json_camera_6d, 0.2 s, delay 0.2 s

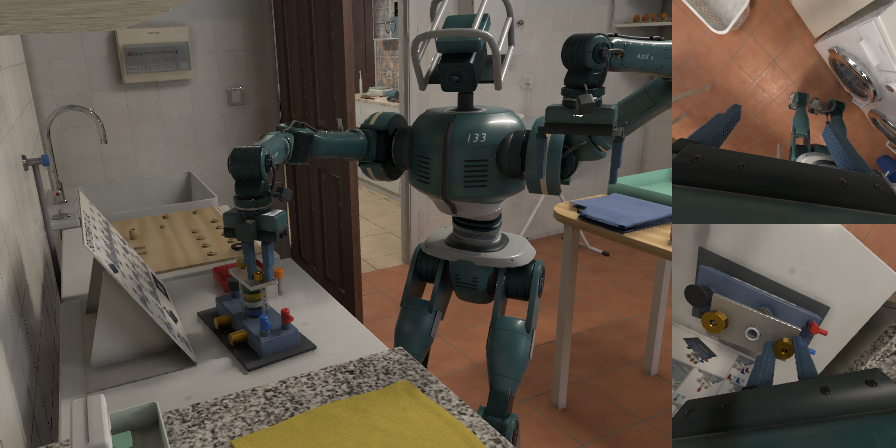R -142 92 1099, 5 95 31, 92 7 -38, 25. L 429 -89 1046, 5 95 30, -85 -12 51, 110. Base. Camera 1411, -5 -95 -30
{"right": {"position": [-0.142, 0.092, 1.099], "rotation": [0.382, -0.303, 0.873, 0.923, 0.070, -0.379], "gripper": 0.025}, "left": {"position": [0.429, -0.089, 1.046], "rotation": [-0.526, 0.282, -0.802, -0.849, -0.121, 0.514], "gripper": 0.110}, "base": [0.000, 0.000, 0.000]}

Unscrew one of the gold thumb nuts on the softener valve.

{"right": {"position": [-0.143, 0.092, 1.099], "rotation": [0.956, -0.138, 0.259, 0.288, 0.278, -0.916], "gripper": 0.040}, "left": {"position": [0.428, -0.089, 1.046], "rotation": [-0.526, 0.283, -0.802, -0.849, -0.121, 0.514], "gripper": 0.110}, "base": [0.000, 0.000, 0.000]}
